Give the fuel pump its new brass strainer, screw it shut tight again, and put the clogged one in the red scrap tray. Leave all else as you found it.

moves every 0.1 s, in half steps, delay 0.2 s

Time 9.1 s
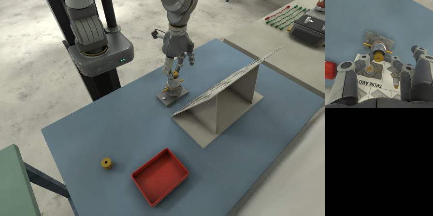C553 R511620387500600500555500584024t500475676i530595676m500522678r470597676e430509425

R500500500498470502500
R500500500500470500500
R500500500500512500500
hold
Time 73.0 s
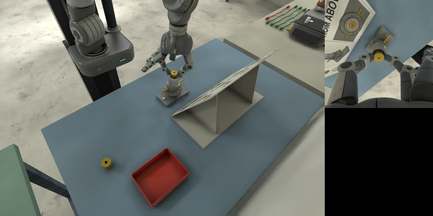C553 R511620386501600500404501526026t500475676i530619662m500524678r470617663e433509429

Ri500492505r500493505
Ri500492505r500496503
R500500500500498500500i500492505r500496503
R500500500500480500500i500492505r500500499
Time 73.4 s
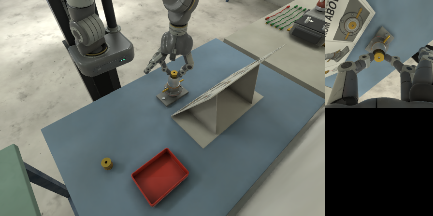C553 R512620386500600500404500526025t500475676i530610668m500524678r470607670e433509429

R500500500500456498500
R500500500500432498500
R500500500500412500500
R500498500500404500500
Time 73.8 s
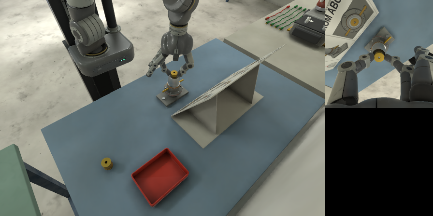C553 R512620386500600500401500516025t500475676i530602673m500524678r470604673e433509429

R500498500500404498500
R500498500500402498500
R500498500500402500500
R502500500500404500500
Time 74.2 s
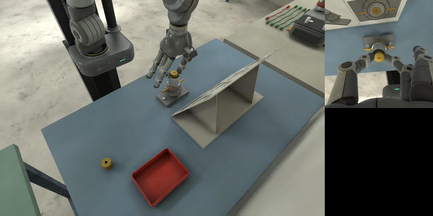C553 R512620387501600501418501443025t500476676i530600675m500524678r470601674e432509429

R500498500500404500500
R500498500500402500500
R502500500500402500500
R500500500502404500500
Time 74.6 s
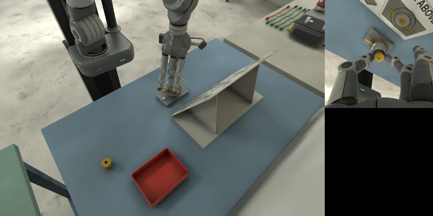C553 R511620387500600500478500402025t500476676i530600675m500524678r470601674e432509428

R500498500502404500500
R502498500500404500500
R502498500500404500500
R502500500500402500500
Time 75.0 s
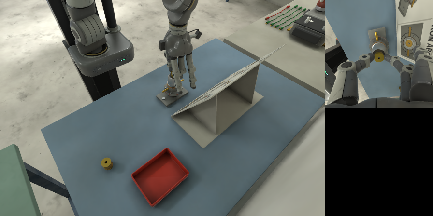C553 R511620387500600501551501414025t500476676i530600675m500524678r470601674e432509428

R502500500500402500500
R500498500500404500500
R502498502500404500500
R502500502500404500500
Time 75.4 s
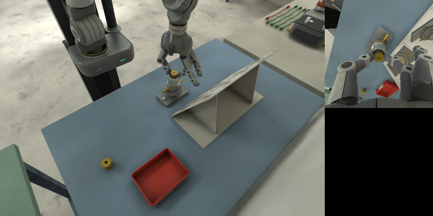C553 R511620387500600500596500471025t500475676i530600675m500523678r470601674e431509428

R502500502500404502500
R502498502500402502500
R500498500500402500500
R500498502500404500500
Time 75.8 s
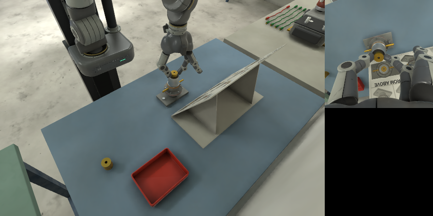C553 R511620387500600499594500535025t500475676i530600675m500523678r470601674e431509427

R502498502500404500500
R502498500500404500500
R500500502500406500500
R500500502500424500500
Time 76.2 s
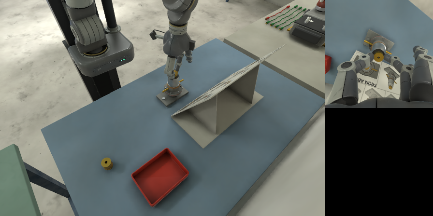C553 R511620386500600499545501589025t500475676i530600675m500523678r470601674e431509426

R500498500498446500500
R500498500498472500500
R500500500500492500500
hold
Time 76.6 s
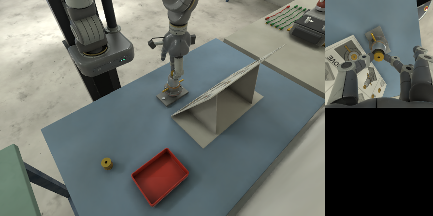C553 R511619386500600500483500599025t500475676i530600675m500523678r470601674e431509426

hold
hold
Rt500504498m500494498r500503498
Rt500501500m500500501r500501500
Rt500498500m500502500
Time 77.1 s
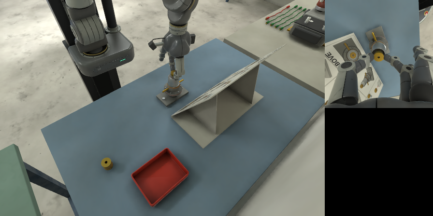C553 R511620386500600500475500597025t500475676i530600675m500523678r470601674e431509426

Rt500497500m500503500
Rt500496500m500504500
Rt500495500i500507496m500505500r500507496
Ri500514491r500513491
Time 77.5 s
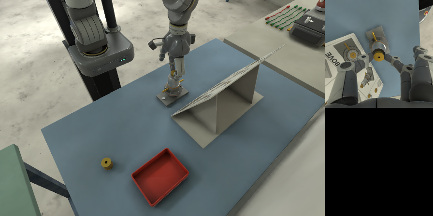C553 R511619386500600500475501597029t500472676i530600675m500525678r470602674e431509426

Ri500519487r500511492
Rt500499499i500517487r500515489
Ri500512490r500512491
Ri500507494r500510492
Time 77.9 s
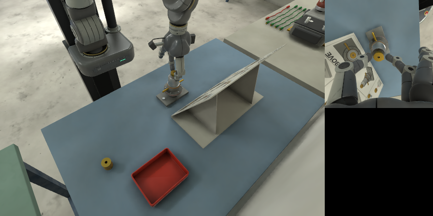C553 R511619386500600499475501597038t500468676i530614666m500529679r470612667e431509426

Ri500504497
R500498500500510500500r500503497
R500498500500530500500i500501499
R500500500500556500500
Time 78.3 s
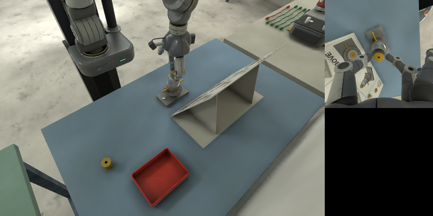C553 R511619386500600499475501597038t500468676i530623658m500529679r470623658e431509426

R500500500500580500500r500503497
R500500500500594500500
R500500500500596500500
R500500500500596500500
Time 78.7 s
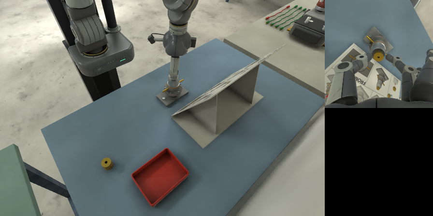C553 R511619386500600499525501597038t500468676i530624657m500529679r470622660e431509426

R498500500500598500500
R498500500500598500500
R500500500500596500500
R500500500500596500500
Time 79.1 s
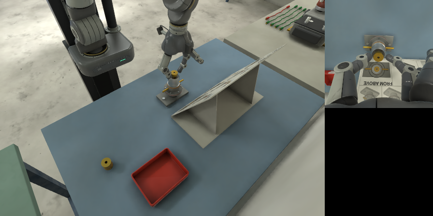C553 R511619387499600499585501553038t500468676i530624657m500529679r470622659e431509427

R498500500500598500500
R498500500500598500500
R500500500500596498500
R500500502500596498500
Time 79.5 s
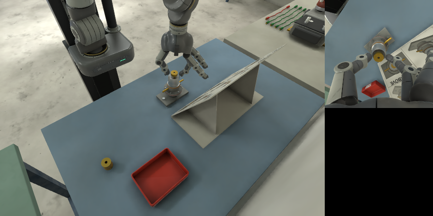C553 R511619387499600500600501490038t500468676i530624657m500529679r470622659e431509427

R500498502500596500500
R500500500500596500500
R500502498500598500500
R500500500500598500500
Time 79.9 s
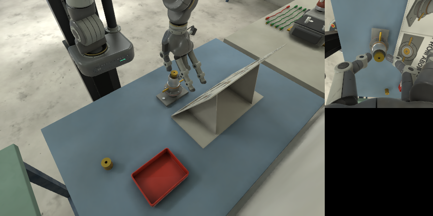C553 R511619387499600500566501425038t500468676i530624657m500529679r470622659e432509428

R500498502500596500500
R500500500500596498500
R500500500500596498500
R498500500500598500500
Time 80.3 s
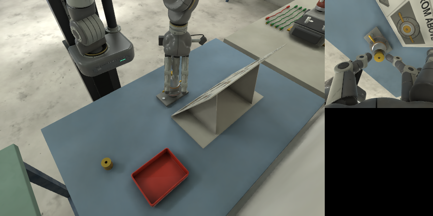C553 R511619387499600501497501400038t500468676i530624657m500529679r470622659e432509428

R500500498500598500500
R500500500500596500500
R500500500500596500500
R502500502500598500500
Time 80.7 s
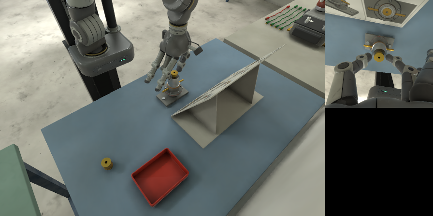C553 R512619387501600501423501436038t500468676i530624657m500529679r470622659e432509429

R502500500500598500500
R500500500500586500500
R500500500500564500500
R500500500500540500500
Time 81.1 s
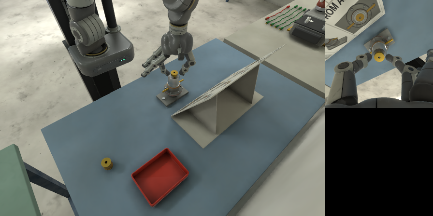C553 R512620386501600500400501505038t500468676i530624657m500529679r470622659e432509429

R500500500500516500500
hold
R500500500500500500500
hold
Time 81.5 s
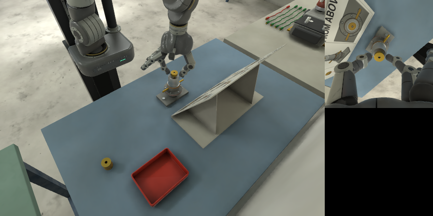C553 R512620387501600500405501530038t500468676i530624657m500529679r470622659e433509429

hold
Rt500504500m500494499r500503497
hold
Rt500504500
Rt500504500m500499500r500503497
Rt500504500m500501500
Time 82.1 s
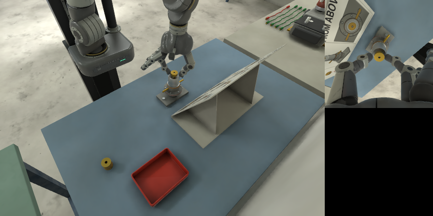C553 R512620387501600500405501530031t500471676i530624657m500526678r470622660e433509429

Rt500504500
Rt500504500
Rt500501500m500498499
Rt500502499i500497503m500493498r500502498
Rt500503499i500494505r500498502
Rt500502499i500493506m500495499r500496503
Rt500503499i500492506m500495499r500496503
